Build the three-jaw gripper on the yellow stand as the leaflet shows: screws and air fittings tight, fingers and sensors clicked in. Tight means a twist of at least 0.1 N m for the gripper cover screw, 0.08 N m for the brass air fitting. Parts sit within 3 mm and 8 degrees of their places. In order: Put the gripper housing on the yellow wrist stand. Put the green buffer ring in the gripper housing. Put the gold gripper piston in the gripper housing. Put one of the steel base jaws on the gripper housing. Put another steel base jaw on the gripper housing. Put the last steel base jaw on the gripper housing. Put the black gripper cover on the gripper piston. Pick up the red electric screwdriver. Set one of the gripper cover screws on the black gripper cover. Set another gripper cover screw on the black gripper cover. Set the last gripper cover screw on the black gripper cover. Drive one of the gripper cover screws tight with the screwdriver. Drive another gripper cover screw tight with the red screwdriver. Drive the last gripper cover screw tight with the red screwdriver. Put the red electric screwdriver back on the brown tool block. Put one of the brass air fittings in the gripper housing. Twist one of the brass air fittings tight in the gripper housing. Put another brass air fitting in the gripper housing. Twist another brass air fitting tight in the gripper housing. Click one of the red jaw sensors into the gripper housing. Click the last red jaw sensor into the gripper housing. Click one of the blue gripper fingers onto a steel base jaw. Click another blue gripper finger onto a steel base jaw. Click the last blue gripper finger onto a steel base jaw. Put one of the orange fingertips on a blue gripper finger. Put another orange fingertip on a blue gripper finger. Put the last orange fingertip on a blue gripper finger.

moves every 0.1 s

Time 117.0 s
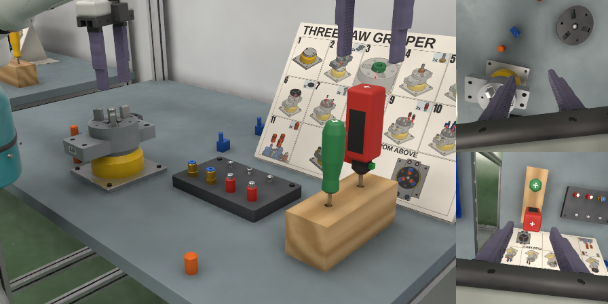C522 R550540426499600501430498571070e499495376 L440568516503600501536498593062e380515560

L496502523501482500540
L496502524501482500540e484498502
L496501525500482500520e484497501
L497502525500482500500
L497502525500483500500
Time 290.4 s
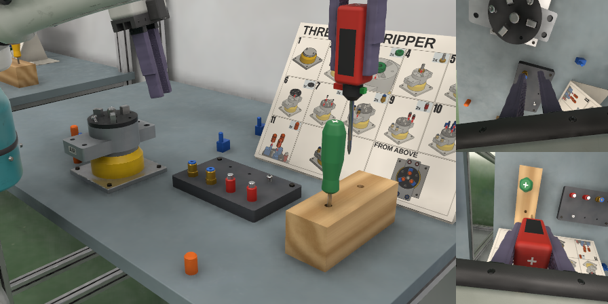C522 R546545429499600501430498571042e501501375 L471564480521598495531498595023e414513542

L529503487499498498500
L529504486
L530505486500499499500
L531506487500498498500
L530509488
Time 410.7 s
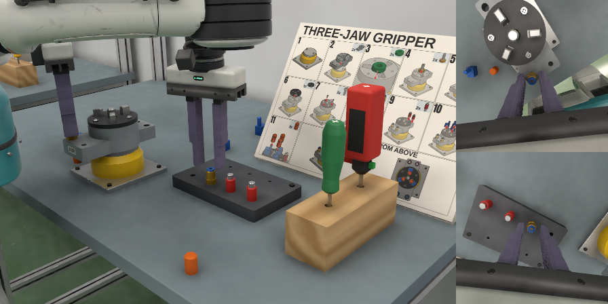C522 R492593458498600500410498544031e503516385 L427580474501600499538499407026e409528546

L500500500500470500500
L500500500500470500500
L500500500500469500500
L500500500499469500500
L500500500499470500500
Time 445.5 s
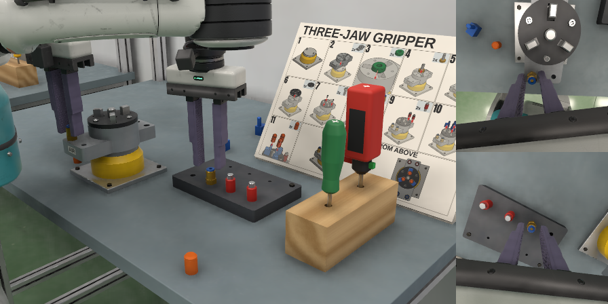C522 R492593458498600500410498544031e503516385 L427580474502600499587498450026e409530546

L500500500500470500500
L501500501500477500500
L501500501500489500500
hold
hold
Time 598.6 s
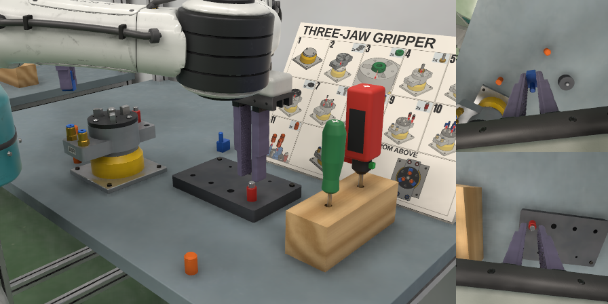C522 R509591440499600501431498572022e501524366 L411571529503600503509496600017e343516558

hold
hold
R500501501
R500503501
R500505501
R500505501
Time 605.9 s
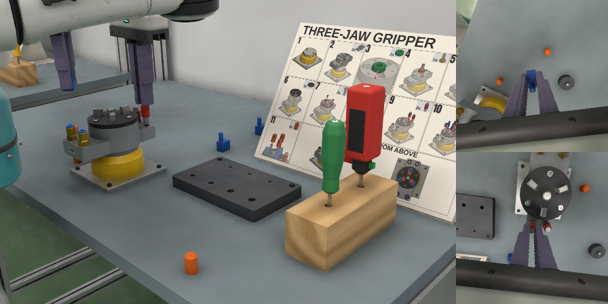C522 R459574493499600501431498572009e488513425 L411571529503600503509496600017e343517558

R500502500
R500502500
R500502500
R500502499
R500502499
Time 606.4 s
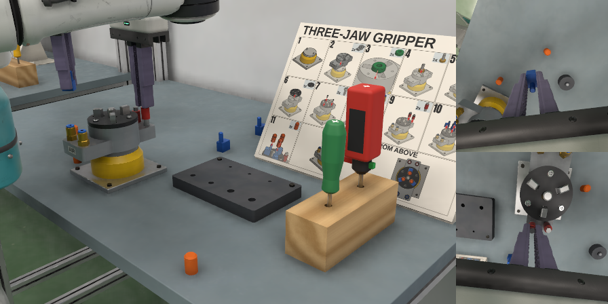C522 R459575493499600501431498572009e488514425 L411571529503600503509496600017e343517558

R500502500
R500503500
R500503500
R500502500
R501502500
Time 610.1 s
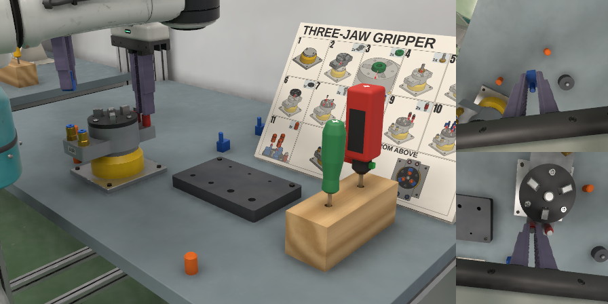C522 R459578493498600501431498572010e488516425 L411571529503600503509496600017e343517558

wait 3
R500500500
hold
R500499500
R500497500
R500494500
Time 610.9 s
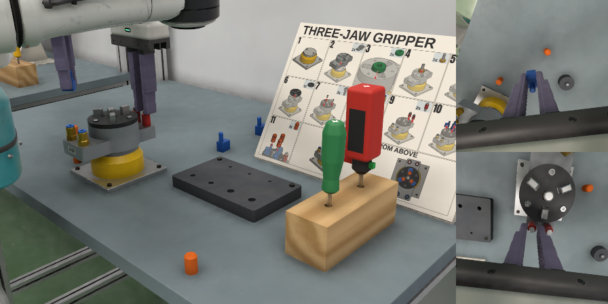C522 R459577493498600501431498572020e488516425 L411571529503600503509496600017e343517558

R500492500
R500491500
R500492500500499500500
R503491501501499499500 L501499499
R508489503501499499500 L502499497
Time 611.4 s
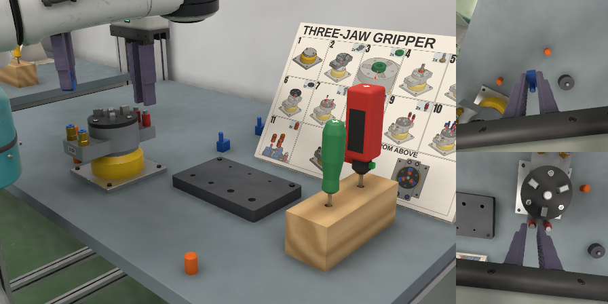C522 R459573493499600502430498571020e488513425 L411571529503600503509497600017e343517558

R516490507501498499500 L504498494500501500500
R524496512501498499500 L507496490
R528502514501498499511 L510495487500502500500
R529505514502498499500 L513494483500502500500
R530504515502498498500 L514493480500502500500
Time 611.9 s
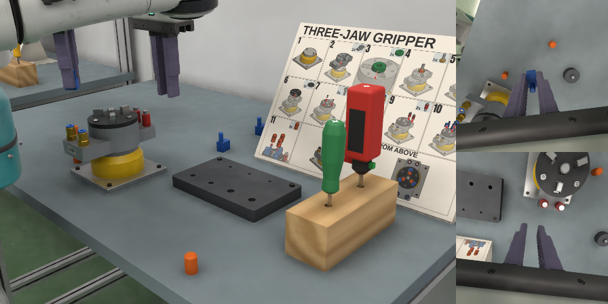C522 R472571499500600504427497569020e488513425 L416569523503600504511496599017e352516560

R532503516502498498500 L513492479499502500500
R531504516502497498500 L513492480499503500500
R529507515502498498500e495499506 L515492479
R526511515502498498500 L516492479500502500500
R524516515503498498500 L515492479500503500500
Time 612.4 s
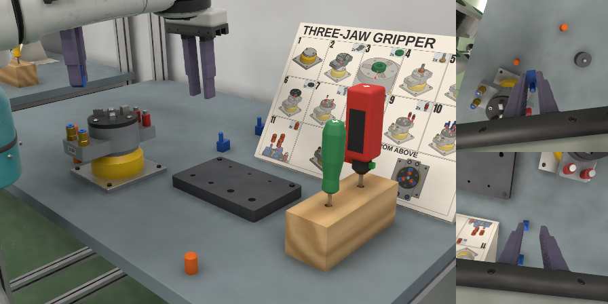C522 R488575507503600507424498565031e485513429 L423565511503600503515496599017e370514561

R520522513503498498500 L513493479
R516526510502498498500 L513494478500502500500e530491495
R511528507502497498500 L514495478499503500500
R506530505502497498500 L514498479499503500500
R504528503502498498500 L514501479500502499500
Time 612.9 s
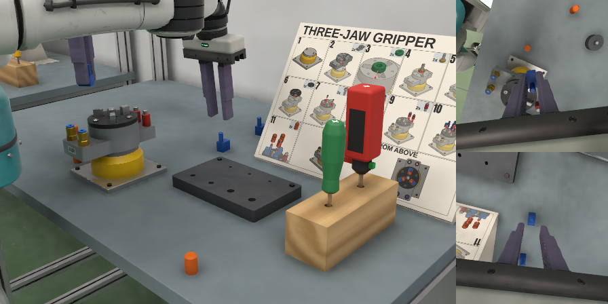C522 R496589512505599510421498562031e483521431 L431562499503600503520497598017e387510557

R501524502 L514501479500502499500
R500519501501499499500 L513503479500503500500
R500513500501499499500 L512507480
R500507500 L510511485499502500500
L506513492499502499500
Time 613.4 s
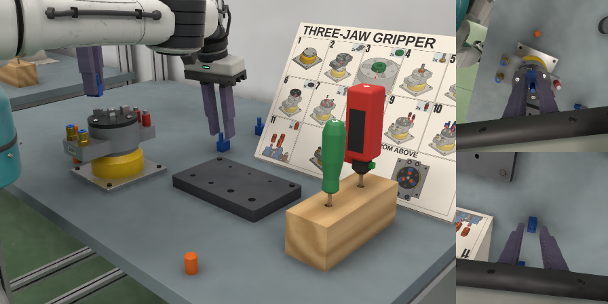C522 R497598512507599512420498560031e483526431 L437565488503600503524496597017e401511552

L503512497
R500500500 L501509499500501500500
L500505500
hold
L500500500
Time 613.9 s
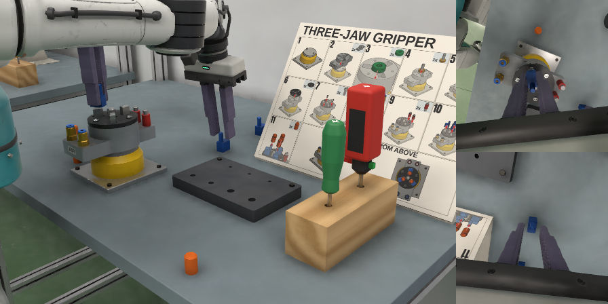C522 R496598512507599512420498560031e483526431 L438569488503600503526497597017e402513551

hold
hold
R500502500
R500504500 L500500500
R500506500500499500500
R500508500 L500501500
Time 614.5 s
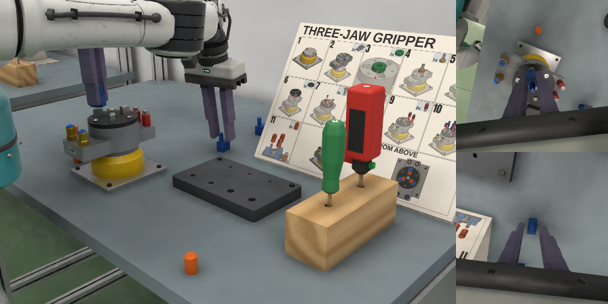C522 R497600512507599512420498560031e483527431 L438569488503600503526497597017e402513551

R500509500 L500501499
R501508499 L500501499
R501508499
R501508500
R500507500500499500500
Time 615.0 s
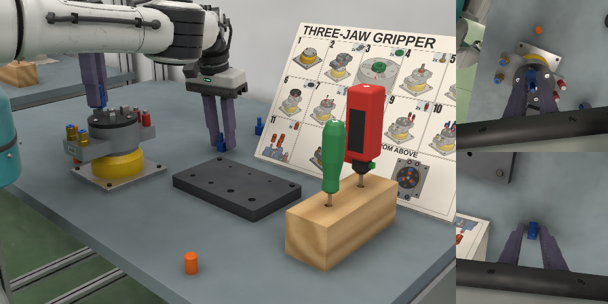C522 R497605512507599512420498559031e482529431 L438569487503600503526497597017e402513551

R500504500
hold
hold
R500500500500500500469
hold
hold
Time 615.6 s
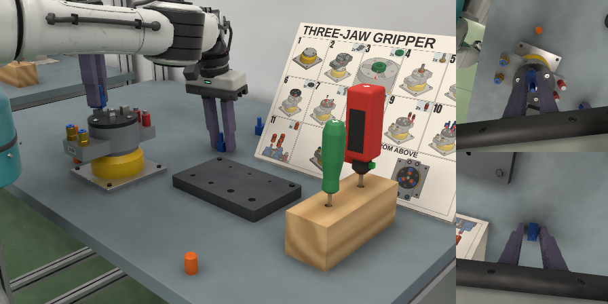C522 R497605512507599512419498559019e482530431 L438569487503600503526497597017e402513551

hold
hold
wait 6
L500501500
L499502500
L499503499
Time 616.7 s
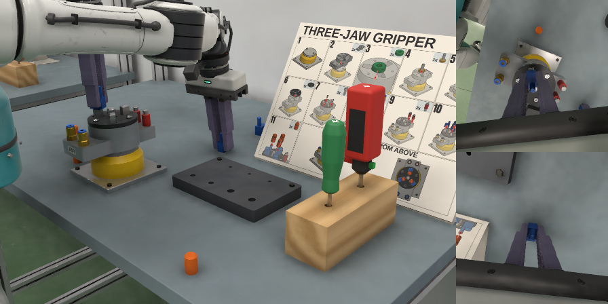C522 R497605512507599512419498559017e482530431 L438570487503600503526497597017e402514551

L500503499
hold
L500502500
L500503500
L500503500
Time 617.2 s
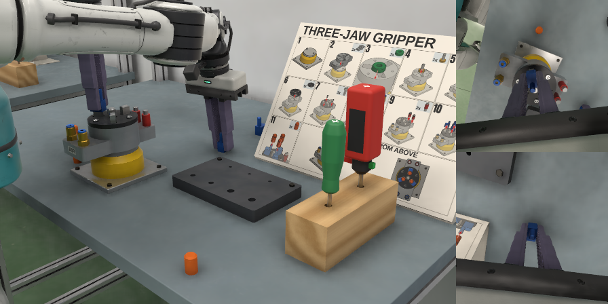C522 R497605512507599512419498559017e482530431 L438571487503600503526497597017e402515551

L500502500
L499502500
L499502500
L499502500
L500502500
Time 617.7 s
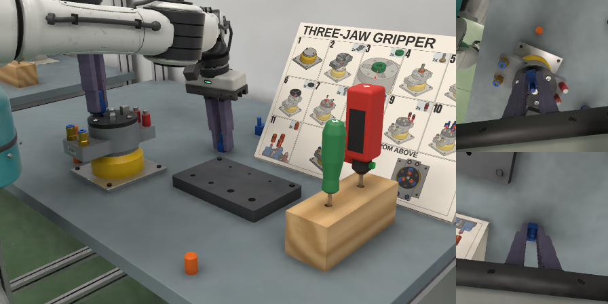C522 R497605512507599512419498559017e482530431 L438572487503600503525497597017e402515551

L500502500
L500502500
L499502500
L500503500
L500503500
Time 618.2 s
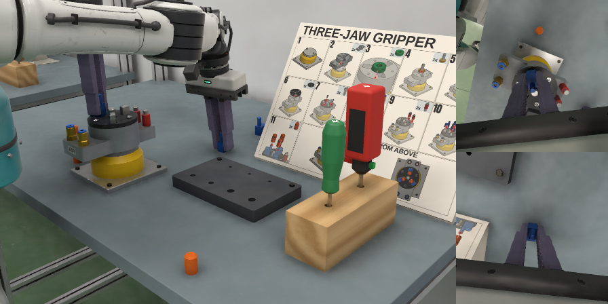C522 R497605512507599512419498559017e482530431 L438574487503600503526497597017e402516552

L501503499
L501503499
L500500500
hold
hold
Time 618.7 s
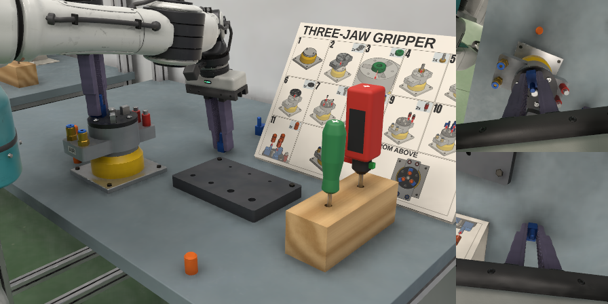C522 R497605512507599512419498559017e482530431 L438574487503600503526497597017e402516552

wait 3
L501499499
hold
L500498500
hold
hold
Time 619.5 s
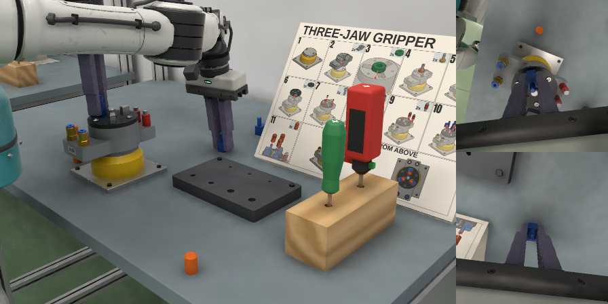C522 R497605512507599512419498559017e482530431 L438574487503600503526497597017e402516552

hold
hold
hold
hold
hold
hold
L500500500
hold
hold
hold
L500500500500500500514
L500500500500500500509
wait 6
L500499500
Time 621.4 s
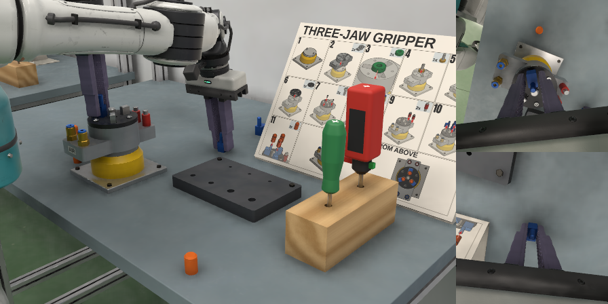C522 R497605512507599512419498559017e482530431 L438574487503600503526497597026e402516552

R500498500 L500496500
R500496500 L500492500
R500494500 L500490500
R500493499 L500489500
R500495499 L500487500
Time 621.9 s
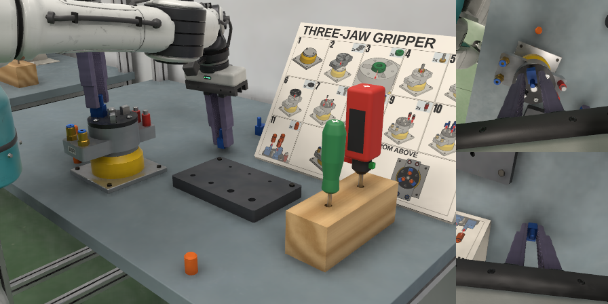C522 R497603512507599512419498559017e483529430 L438569487503600503526497597026e402514551

R500496500 L500487499
R500495500 L500492499
R500492501 L500495500500499499500
R500489501500501500500 L501493501501498499500
R500486500 L500490501501497499500
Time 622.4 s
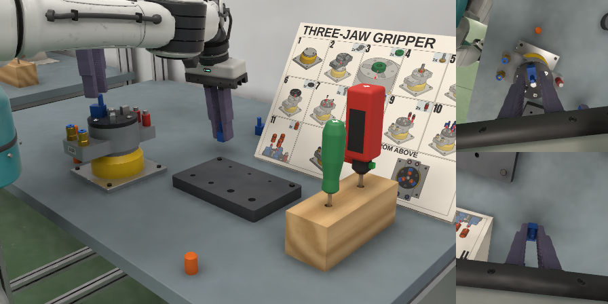C522 R497598512507599512420498560017e483527430 L438564487504600504524496597026e402511551

R500483500500501500500 L500487502500496499500
R500481500 L499486507500496499500
R500479500500501500500 L499487515501495498500
R500477499 L498490522501494498500
R499477497500501500500 L498494528501493498500
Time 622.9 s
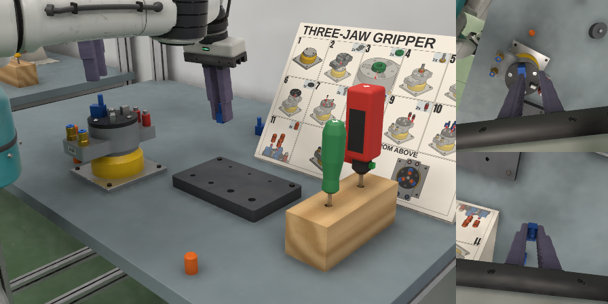C522 R497587512507599512421498561017e484522430 L437558495507600505514494599026e396508554

R498478494499501500500 L498497532501492498500
R497480491499501500500 L498499533501492498500
R497482488500502500500e510488488 L498500533501492497500
R497484484 L498500534501492497500
R496485481500501501500 L499501534501492497507
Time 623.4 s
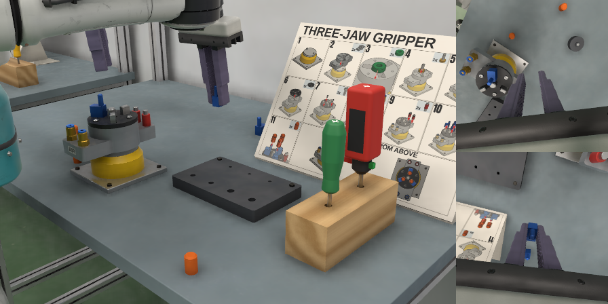C522 R495577505508599512422498563017e489516424 L436557513511599507498493600026e380510559

R495487479 L501501534502492497500
R495488478499501501500 L504501534502492498500
R495488479 L509502532501492498500
R496488481499501500500 L515504529501491497500
R495489481499502500500 L522504524502491497500
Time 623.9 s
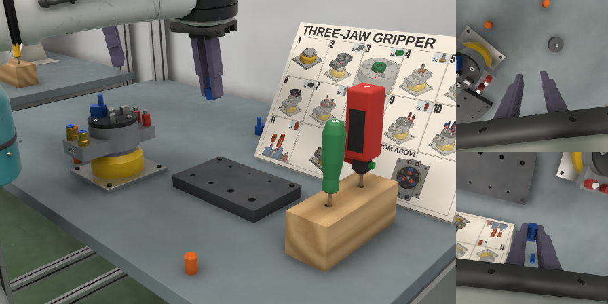C522 R492570494508599512423498564017e495514414 L441559530515598511482492598033e370513561

R493489480 L528505519502492497500
R490489481500501500500 L531507515501492497500
R486490483e505493488 L531507512501492497500e519500497
R482491486499501501500 L532506510502492497500e522498496
R479492489499501501500 L533505508502492496500
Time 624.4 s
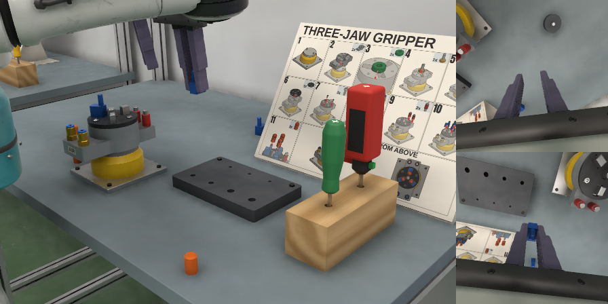C522 R485565485508599512425498566017e497511407 L458562537517597515467491594033e380514559

R478495492500501500500 L534506506501492496500
R477496495500501500500 L534507506501492497500
R475498498500502501500 L533507508501491497500
R475498499e496495509 L532507508501491496500
R475499499e496494508 L532507506501492496500
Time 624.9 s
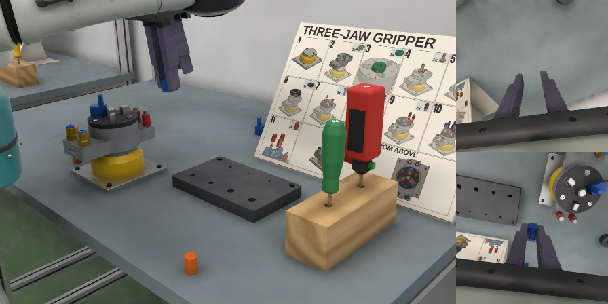C522 R472563484508599511427498568017e496510409 L476566541520596519452492587033e394515555

R475500499500501500500 L532508504502492497500
R476501498 L533510504502492497500
R477500499500501501500 L533511504501492496500
R477499502500501501500 L532511502501492496500
R477500505500501500500 L531510500501492497500
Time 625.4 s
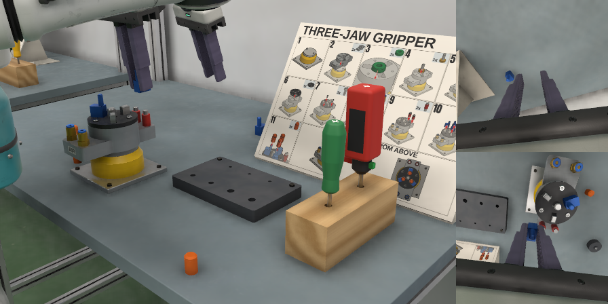C522 R459563484508599511428498569017e494508415 L494572542521595524438493579033e407517548

R479502508500501500500 L531510497501492496500
R481505510500501500500 L530512495502492496500
R483506511500501500500 L530514495502492497500
R487508509500501500500 L530515495501492497500
R492510505 L528516496501492496500
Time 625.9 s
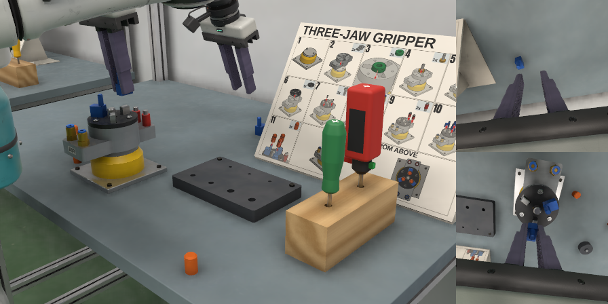C522 R450566489509599511429499571017e489509424 L510579539522593529427496568033e421520536

R495511503 L525518497501493496500e520505478
R498509501501501500500 L520520498501494497500
R500507500 L515519499501495497500
R501505500 L509518500501495498500
R500503500 L504516501501496498500
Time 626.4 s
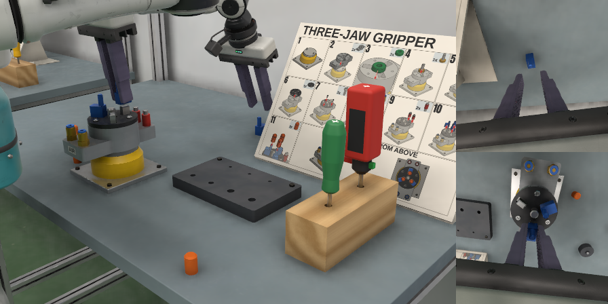C522 R449570489509599511430498571017e488511424 L518589538522592533419498559033e429524525

L502513501501497498500
L501509501500498499500
L501506500500498499500
L500505500
hold
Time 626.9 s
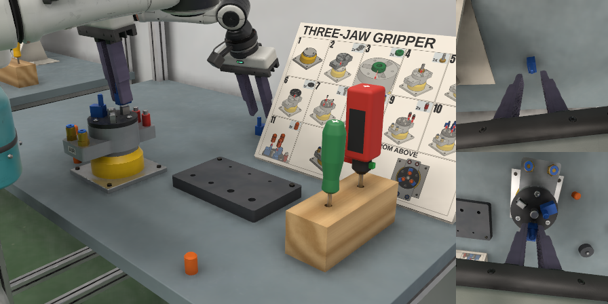C522 R449571489509599511430498571017e488511424 L518593538522591535417499556033e430527524

L500500501
hold
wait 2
R500501500
R500502500
R500503500
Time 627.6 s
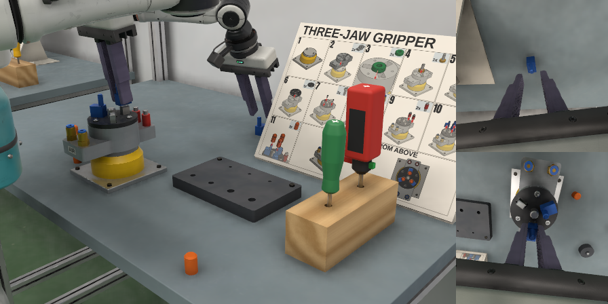C522 R449571489509599511430498571017e488512424 L518593539522591535417499556033e429527524

hold
R500501500
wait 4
R500500500
R500501500
R500502500
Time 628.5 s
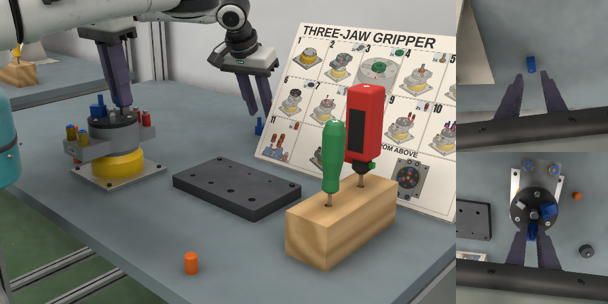C522 R449572489509599511430498571017e488512424 L518593539522591535417499556033e429527524

R500502500
R500502500
R500502500
R500502500
R500502499
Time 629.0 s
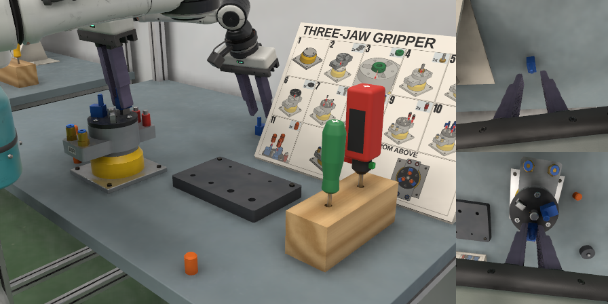C522 R449573489509599511430498571017e488513424 L518593539522591535417499556033e429527524

hold
R500502500
hold
R500502500
hold
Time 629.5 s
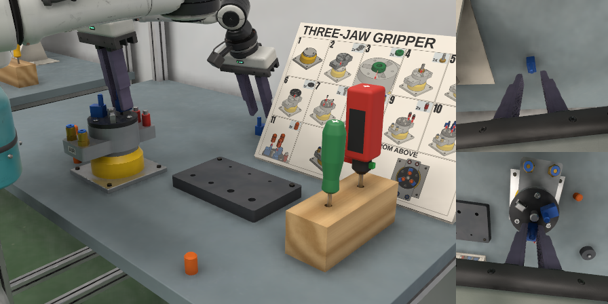C522 R449574489509599511430498571017e489513424 L518593539522591535417499556033e429527524

R500502500
R500503501
hold
R500502500
R500502500
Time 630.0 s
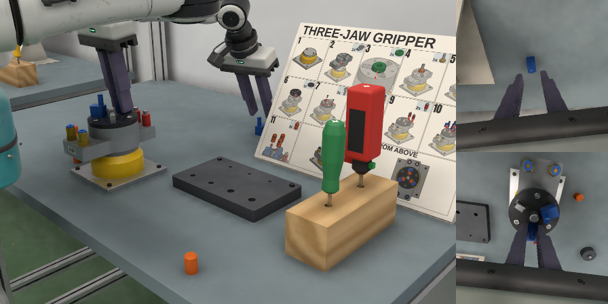C522 R449575489509599511430498571017e489514424 L518593539522591535417499556033e429527524

R500502500
R500502500
R500503500
hold
R500500500
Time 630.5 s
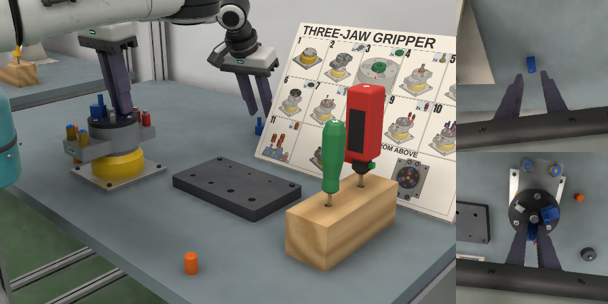C522 R449576489509599511430498571017e489514424 L518593538522591535417499556033e429527524

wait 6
R500499500
R500498500
hold
hold
R500498500500500500500
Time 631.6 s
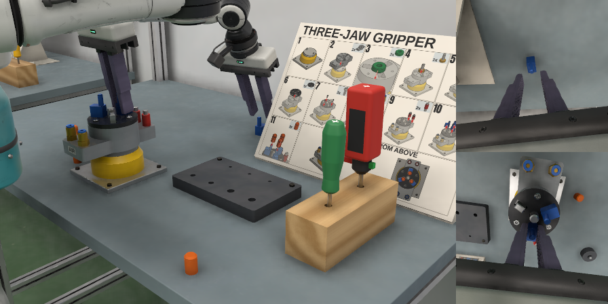C522 R449576489509599511430498571017e489514424 L519593539522591535417499556033e429527524

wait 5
R500500500500500500500
hold
hold
hold
R500500500500500500515
R500500500500500500509
hold
hold
